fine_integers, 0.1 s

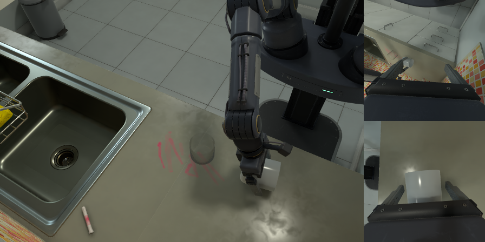R 603 -15 43, -7 33 -94, 98 18 -1, 110. L 244 201 239, 47 -31 -83, -5 92 -38, 110. Camera 1028 32 855, -48 -34 -81, -50 86 -7
60304,-1512,4270,-18326,-21886,-3086,10965,24372,20079,23936,-1950,26202,-4990,11000

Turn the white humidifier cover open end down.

60306,-1842,4002,-17387,-20779,-4433,10964,24360,20070,23940,-1947,26195,-4975,11000
